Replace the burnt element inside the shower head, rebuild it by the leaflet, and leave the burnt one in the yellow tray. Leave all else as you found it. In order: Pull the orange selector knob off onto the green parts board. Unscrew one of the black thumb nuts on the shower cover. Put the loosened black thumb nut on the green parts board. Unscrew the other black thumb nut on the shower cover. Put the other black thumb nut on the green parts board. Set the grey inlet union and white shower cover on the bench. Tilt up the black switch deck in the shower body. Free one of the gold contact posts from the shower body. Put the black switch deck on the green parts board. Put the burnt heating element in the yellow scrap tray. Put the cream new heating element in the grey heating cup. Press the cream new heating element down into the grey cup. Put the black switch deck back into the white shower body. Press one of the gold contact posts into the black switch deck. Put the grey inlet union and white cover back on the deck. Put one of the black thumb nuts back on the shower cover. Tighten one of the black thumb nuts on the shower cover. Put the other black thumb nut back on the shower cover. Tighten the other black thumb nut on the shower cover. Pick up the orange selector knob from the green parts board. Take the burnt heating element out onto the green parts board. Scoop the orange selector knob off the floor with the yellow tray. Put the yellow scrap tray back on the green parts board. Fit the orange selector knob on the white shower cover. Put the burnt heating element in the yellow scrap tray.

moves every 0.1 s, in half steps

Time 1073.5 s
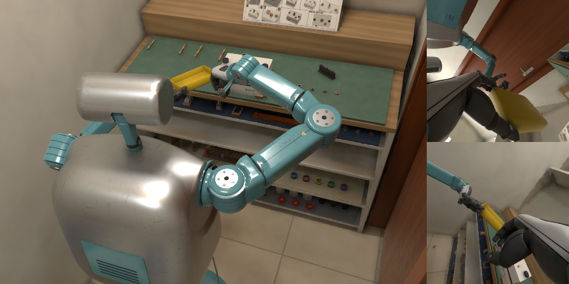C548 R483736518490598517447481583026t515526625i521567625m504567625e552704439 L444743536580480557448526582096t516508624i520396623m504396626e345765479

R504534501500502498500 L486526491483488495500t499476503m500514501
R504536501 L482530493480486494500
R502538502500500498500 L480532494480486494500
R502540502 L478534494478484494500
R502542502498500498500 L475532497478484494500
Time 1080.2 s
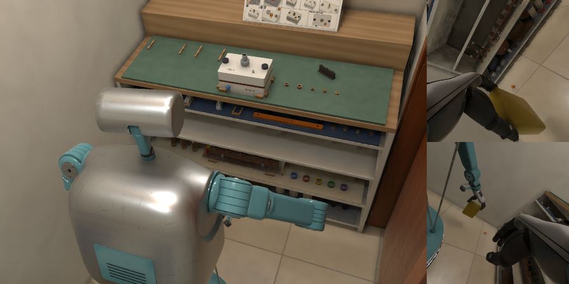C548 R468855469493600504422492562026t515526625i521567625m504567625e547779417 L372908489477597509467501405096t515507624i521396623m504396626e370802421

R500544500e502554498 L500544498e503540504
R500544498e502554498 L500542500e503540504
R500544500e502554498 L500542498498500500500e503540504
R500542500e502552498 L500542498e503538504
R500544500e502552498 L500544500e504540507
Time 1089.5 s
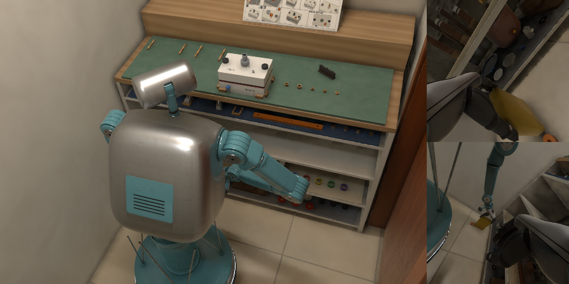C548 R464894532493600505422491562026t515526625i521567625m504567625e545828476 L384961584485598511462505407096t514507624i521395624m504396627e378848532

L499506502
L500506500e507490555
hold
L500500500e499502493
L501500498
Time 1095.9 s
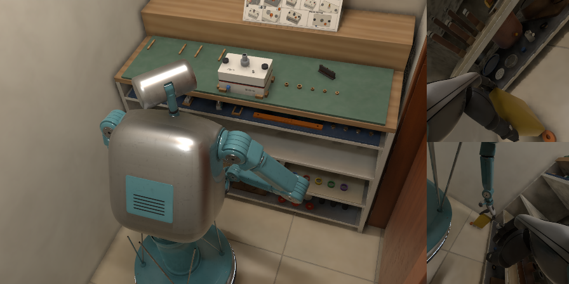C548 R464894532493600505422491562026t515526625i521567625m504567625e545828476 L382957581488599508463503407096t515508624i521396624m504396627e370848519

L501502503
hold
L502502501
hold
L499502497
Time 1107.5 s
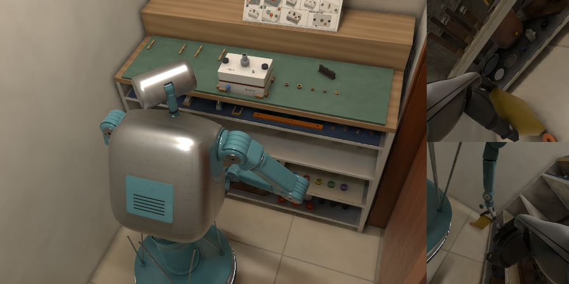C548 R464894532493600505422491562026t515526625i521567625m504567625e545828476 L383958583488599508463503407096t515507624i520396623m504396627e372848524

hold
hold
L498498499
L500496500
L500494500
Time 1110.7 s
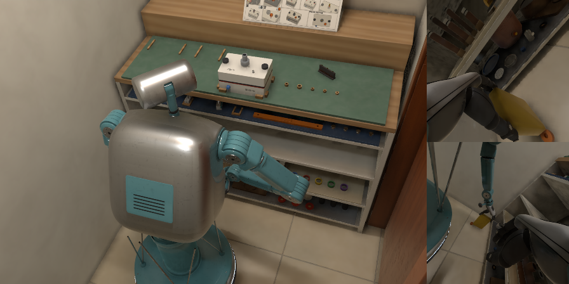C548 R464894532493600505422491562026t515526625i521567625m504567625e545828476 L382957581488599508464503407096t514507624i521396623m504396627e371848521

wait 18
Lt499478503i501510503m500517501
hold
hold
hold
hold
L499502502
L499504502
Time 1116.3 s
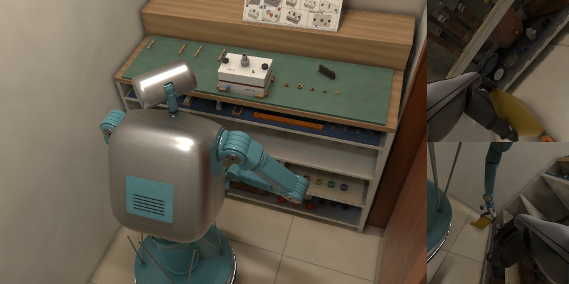C548 R464894532493600505422491562026t515526625i521567625m504567625e545828476 L384960585488599508464503407096t514508624i521396624m504396626e374848529

L500492500
L500490500
L500492500
L502492501
L502490501
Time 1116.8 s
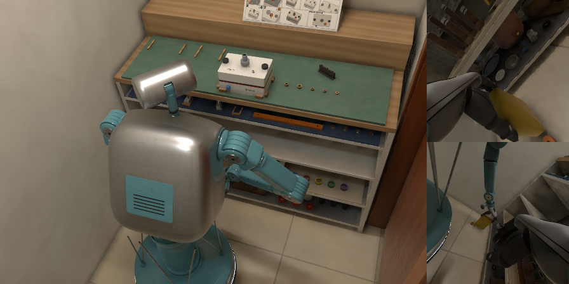C548 R464894532493600505422491562026t515526625i521567625m504567625e545828476 L384958585488599508464503407096t514508624i521396624m504396626e373848525

L499490497
L495494496
L494498495
L493498496
L493498496
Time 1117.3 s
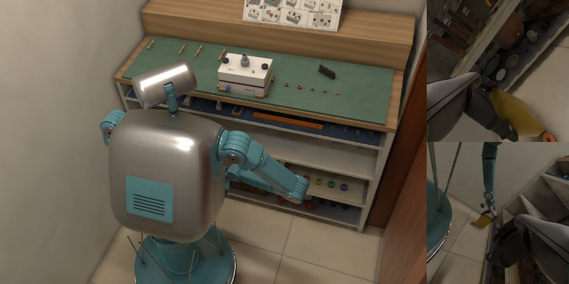C548 R464894532493600505422491562026t515526625i521567625m504567625e545828476 L382956584488599508463503407096t514508624i521396624m504396626e371848522

L493500496
L492500494
L492500494
L494500495
L495500497
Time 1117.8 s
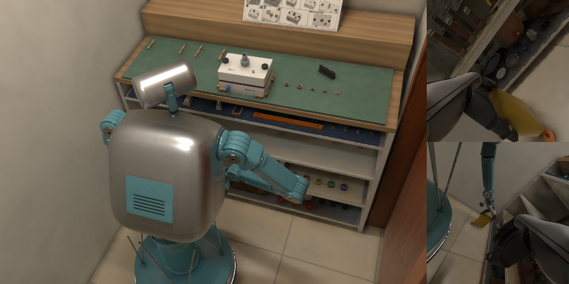C548 R464894532493600505422491562026t515526625i521567625m504567625e545828476 L381956582488599508463503407096t514508624i521396624m504396626e369848521

L496502498
L500504500
L502506501
L502506501
L501504503
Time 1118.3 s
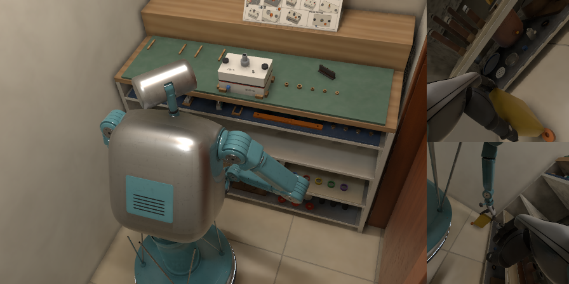C548 R464894532493600505422491562026t515526625i521567625m504567625e545828476 L381958583488599508464503407096t513508624i521396624m504396626e370848522

Lt501477503
L500502500
hold
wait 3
L499502502
hold
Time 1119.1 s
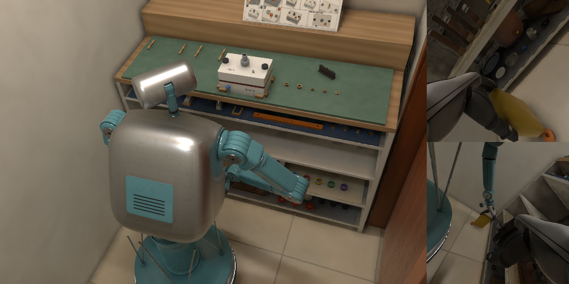C548 R464894532493600505422491562026t515526625i521567625m504567625e545828476 L381958583488599507463503407096t514507624i521396624m504397626e370848523

L499502502
hold
hold
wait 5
L502500501
hold
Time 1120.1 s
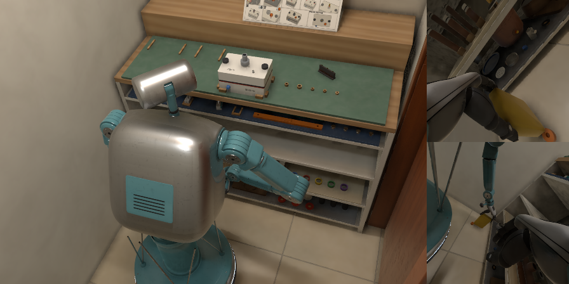C548 R464894532493600505422491562026t515526625i521567625m504567625e545828476 L381958583488599507463502407096t514507624i521396624m504397626e370848523

L501500503
L501500503
hold
hold
hold
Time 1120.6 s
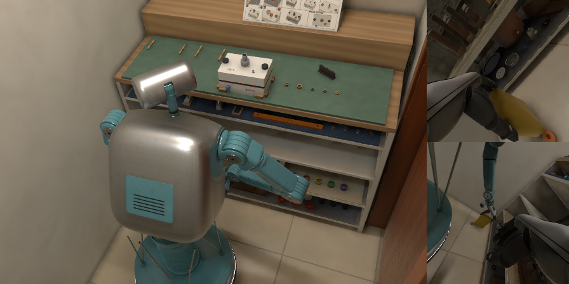C548 R464894532493600505422491562026t515526625i521567625m504567625e545828476 L381958584488599507463503407096t514507624i521396624m504396626e370848524

hold
hold
hold
L499502502
L501502503
L500500504
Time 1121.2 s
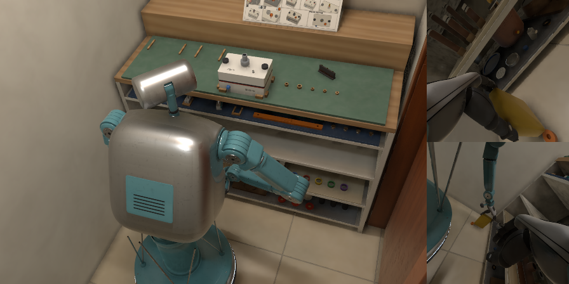C548 R464894532493600505422491562026t515526625i521567625m504567625e545828476 L381958584488599507464503407096t514507624i521396624m504397626e370848524

hold
hold
hold
hold
hold
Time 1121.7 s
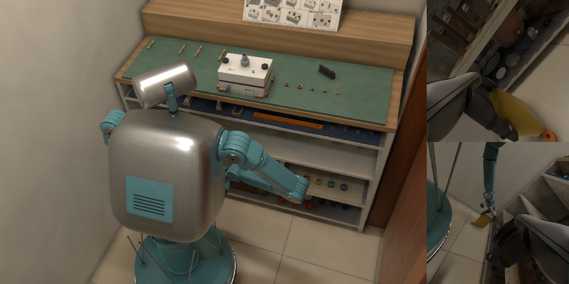C548 R464894532493600505422491562026t515526625i521567625m504567625e545828476 L381958584488599508463503407096t514507624i521396624m504396626e370848524

hold
hold
L502502501
hold
L501502503
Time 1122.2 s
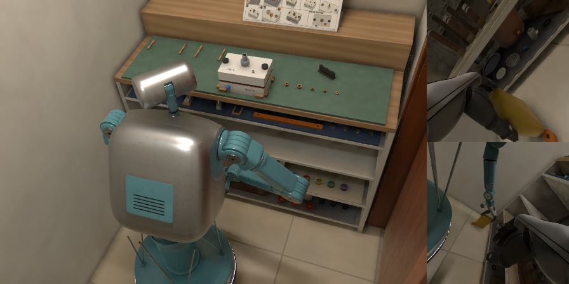C548 R464894532493600505422491562026t515526625i521567625m504567625e545828476 L381958585488599508463503407096t514507624i521396624m504396626e371848525

hold
hold
hold
hold
hold
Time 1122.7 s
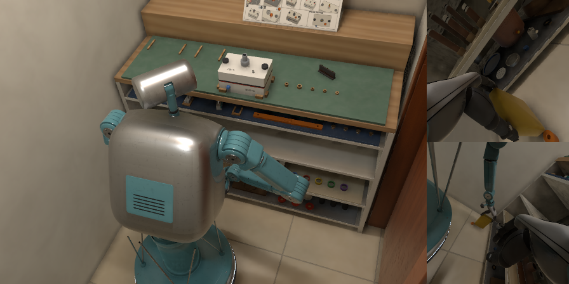C548 R464894532493600505422491562026t515526625i521567625m504567625e545828476 L381958585488599508463503407096t515507624i521396624m504396626e371848525

hold
L502500501
hold
L501500503
L501500503
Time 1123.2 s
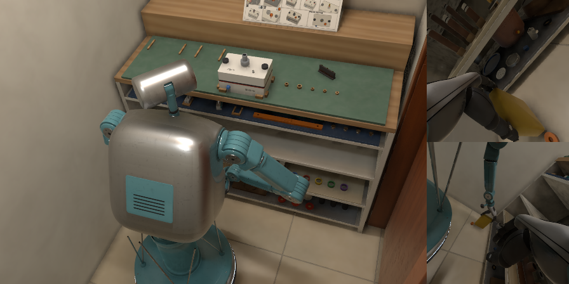C548 R464894532493600505422491562026t515526625i521567625m504567625e545828476 L381958585488599508464503407096t515507624i521396624m504396626e371848526

L501500503
L501500503
hold
hold
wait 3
L500496500
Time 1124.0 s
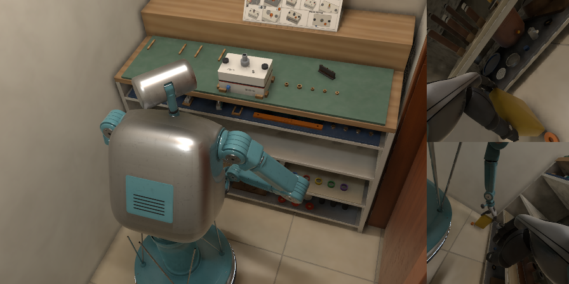C548 R464894532493600505422491562026t515526625i521567625m504567625e545828476 L382958585488599508463503407096t515507624i521396624m504396626e371848526

L500494500
L500492500
L501492498
L500494496
L501498494
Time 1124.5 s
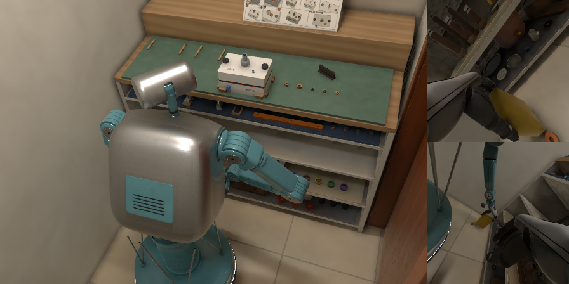C548 R464894532493600505422491562026t515526625i521567625m504567625e545828476 L382956585488599508463503407096t515507624i521396624m504396626e370848523

L500500491
L502500492
L501500489
L502502492
L501504498
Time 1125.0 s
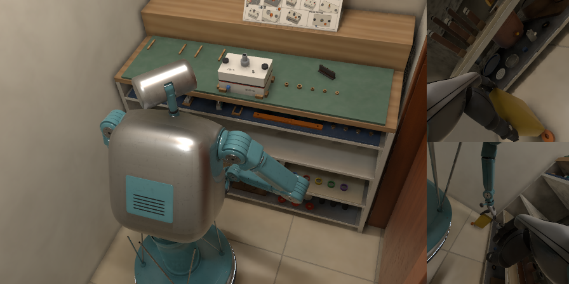C548 R464894532493600505422491562026t515526625i521567625m504567625e545828476 L382957583488599508464503407096t515507624i521396624m504396626e370848521

L501506503
L501506503
hold
hold
L501502498
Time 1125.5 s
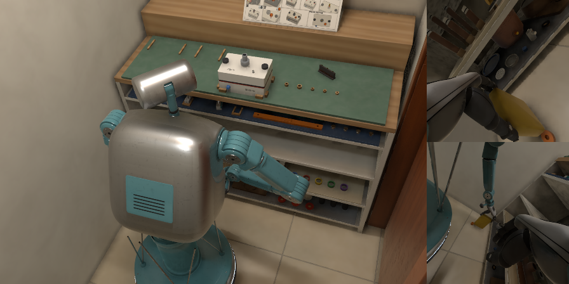C548 R464894532493600505422491562026t515526625i521567625m504567625e545828476 L382958583488599508464503407096t514507624i521396624m504396626e371848523

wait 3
L500502500
hold
L499502502
L501502503
L500502504
L500502504
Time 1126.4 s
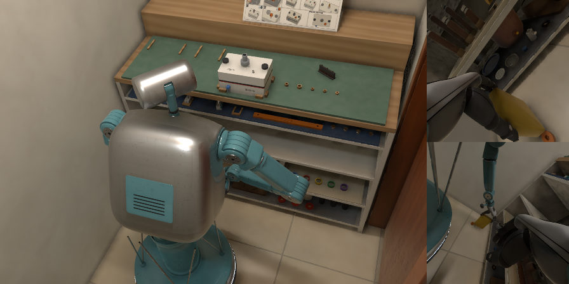C548 R464894532493600505422491562026t515526625i521567625m504567625e545828476 L382958584488599507464502407096t514507624i521396624m504397626e371848524

L500502504
L501504503
L501504503
hold
L501504498t499477503i500509502m501516501
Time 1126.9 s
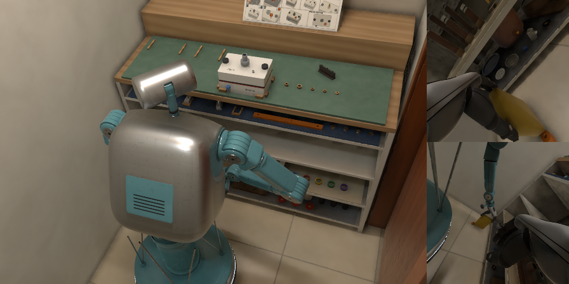C548 R464894532493600505422491562026t515526625i521567625m504567625e545828476 L382958585488599508463503407096t515507624i521396624m504396626e372848525

hold
hold
hold
hold
hold
hold
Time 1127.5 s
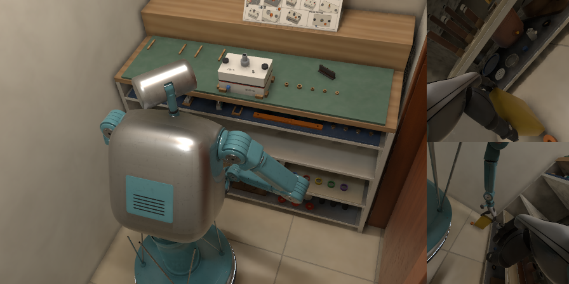C548 R464894532493600505422491562026t515526625i521567625m504567625e545828476 L383958585488599508463503407096t514507624i521396623m504396627e372848526

L502496501
L502494501
L500492500
L499492497
L500494496
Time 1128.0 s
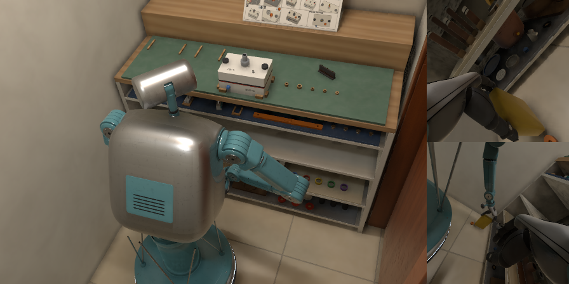C548 R464894532493600505422491562026t515526625i521567625m504567625e545828476 L383957584488599508464503407096t514507624i521396623m504396627e371848523

L498496495
L497498492
L497500492
L497500492
L498500490
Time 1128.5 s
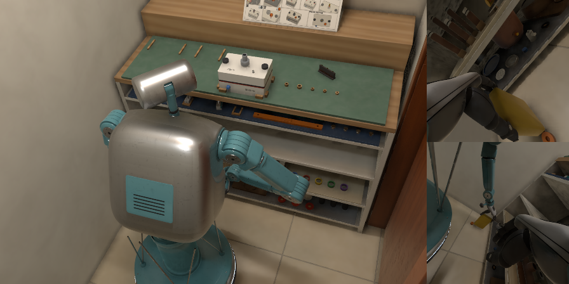C548 R464894532493600505422491562026t515526625i521567625m504567625e545828476 L382957583488599508463503407096t514507624i521396623m504396627e371848521

L498500490
L498500490
L498500490
L499502493
L502504501
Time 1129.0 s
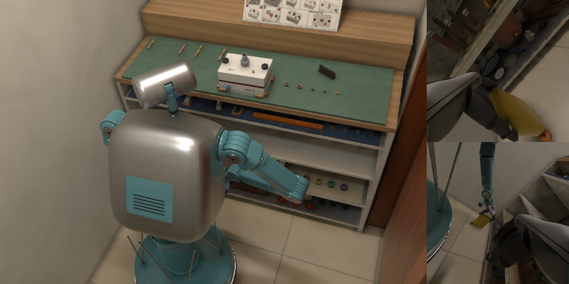C548 R464894532493600505422491562026t515526625i521567625m504567625e545828476 L382957580488599508463503407096t514507624i521396623m504396627e370848519

L503506504
L501506503
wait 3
Lt501478503
hold
hold
L498502499
L500502500
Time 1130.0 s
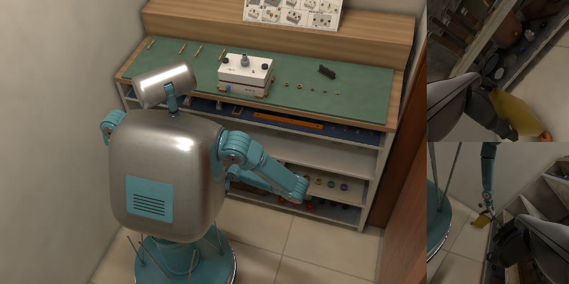C548 R464894532493600505422491562026t515526625i521567625m504567625e545828476 L382958581488599508463503407096t514507624i521396623m504396627e371848521

L499502502
L498502504
L498502504
L500502504
hold
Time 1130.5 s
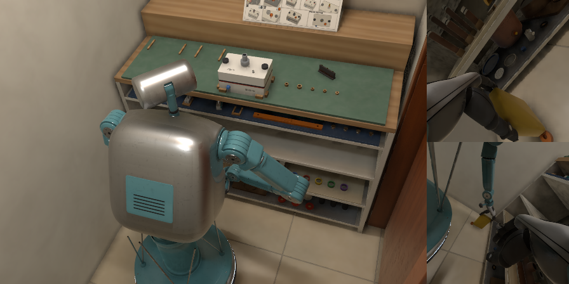C548 R464894532493600505422491562026t515526625i521567625m504567625e545828476 L382958582488599507464502407096t514507624i521396623m504396627e371848522

hold
hold
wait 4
L501500503t502478503
L503500504
L504500506
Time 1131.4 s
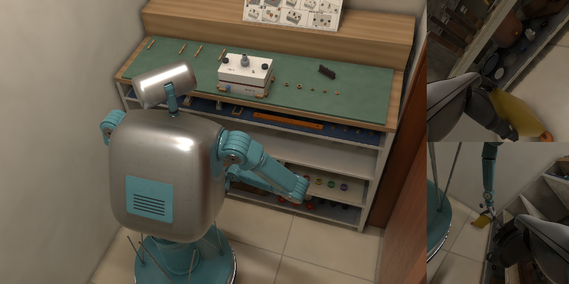C548 R464894532493600505422491562026t515526625i521567625m504567625e545828476 L382958582488599507464502407096t515507624i521396623m504396627e371848522

hold
hold
hold
hold
hold
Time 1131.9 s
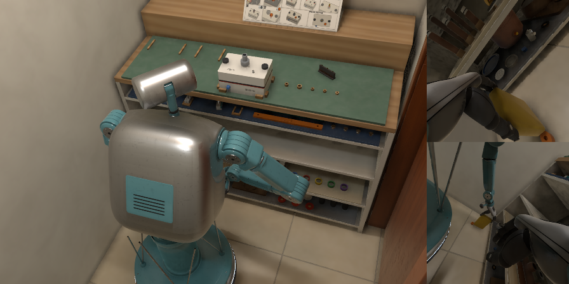C548 R464894532493600505422491562026t515526625i521567625m504567625e545828476 L383958583488599508463503407096t516507624i521396623m504396627e372848523

hold
hold
hold
hold
hold
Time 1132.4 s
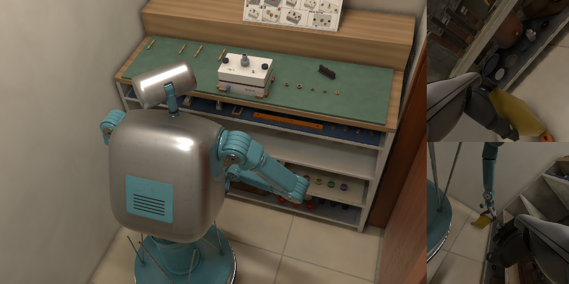C548 R464894532493600505422491562026t515526625i521567625m504567625e545828476 L383958583488599508463503407096t516507624i521396623m504396627e371848523

Lt499478503
hold
hold
hold
hold
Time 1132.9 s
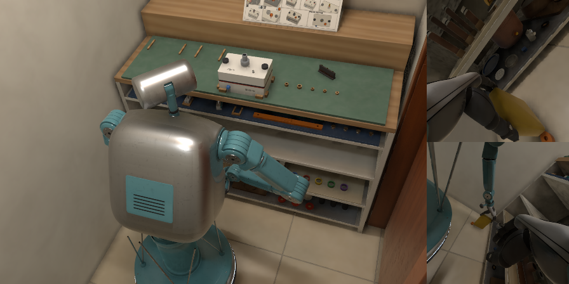C548 R464894532493600505422491562026t515526625i521567625m504567625e545828476 L383958583488599508463503407096t515507624i521396623m504396627e372848523

hold
hold
hold
hold
hold
hold
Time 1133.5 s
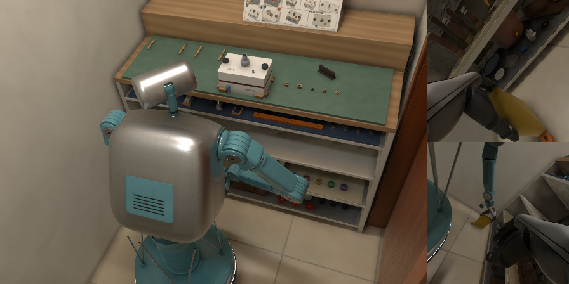C548 R464894532493600505422491562026t515526625i521567625m504567625e545828476 L383958583488599508463503407096t515507624i521396623m504396627e372848523

hold
hold
hold
hold
hold
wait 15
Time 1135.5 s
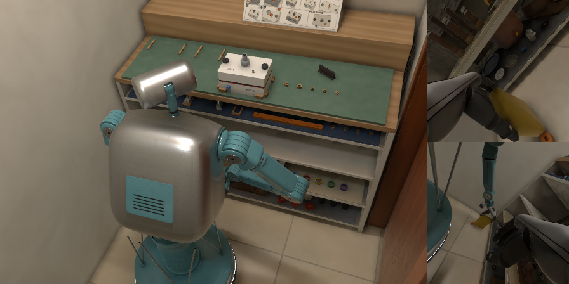C548 R464894532493600505422491562026t515526625i521567625m504567625e545828476 L383958583488599508464503407096t515507624i521396623m504396627e371848523

hold
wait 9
L501502503
hold
hold
L502504501
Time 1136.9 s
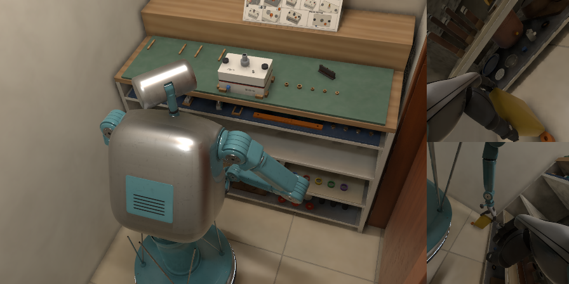C548 R464894532493600505422491562026t515526625i521567625m504567625e545828476 L383958583488599508463503407096t515507624i521396623m504396627e372848523

hold
L502504501
hold
hold
hold
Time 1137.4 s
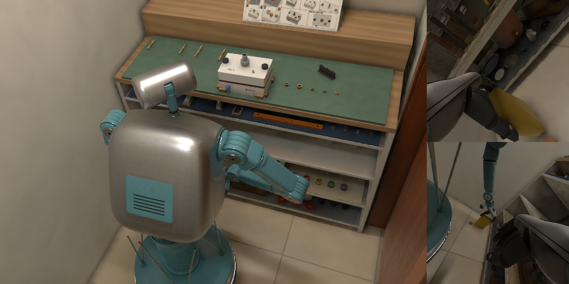C548 R464894532493600505422491562026t515526625i521567625m504567625e545828476 L383958584488599508463503407096t515507624i521396623m504396627e372848525

hold
hold
L496502498
L494506495
L489506490
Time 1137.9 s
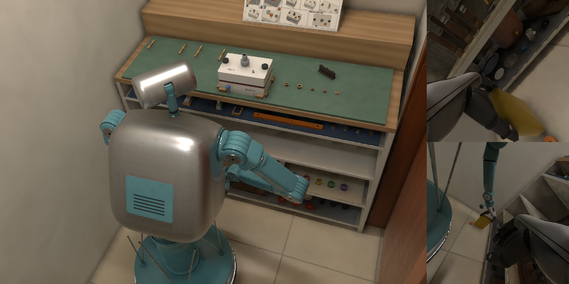C548 R464894532493600505422491562026t515526625i521567625m504567625e545828476 L383959583488599508464503407096t515507624i521396623m504396627e372848525

L489506486
L490504480
L491502478
L490500475
L492500476
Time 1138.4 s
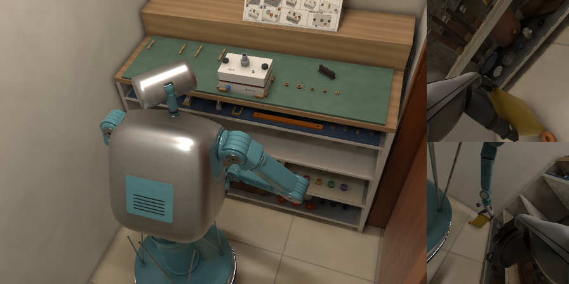C548 R464894532493600505422491562026t515526625i521567625m504567625e545828476 L380960578488599508463503407096t515507624i521396623m504396627e371848522

L490500475
L491500478
L489500477
L491500478
L492500476
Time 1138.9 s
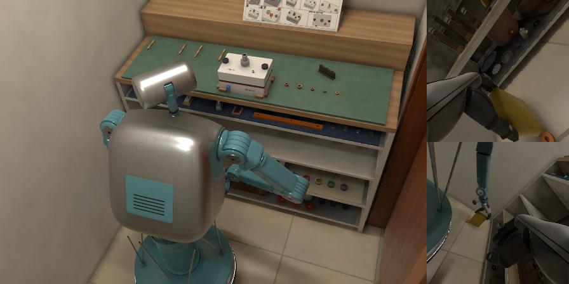C548 R464894532493600505422491562026t515526625i521567625m504567625e545828476 L377960572488599508464503407096t515507624i521396623m504396627e369848517

L493500474
L493498474
L492498476
L493498479
L491500478
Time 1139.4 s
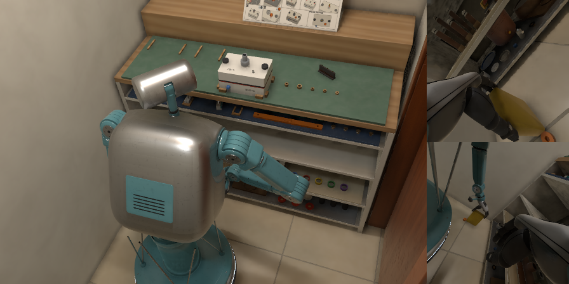C548 R464894532493600505422491562026t515526625i521567625m504567625e545828476 L375960566488599508463503407096t515507624i521396623m504396627e368847512

L491500478
L489500477
L491498478
L494498479
L499496488
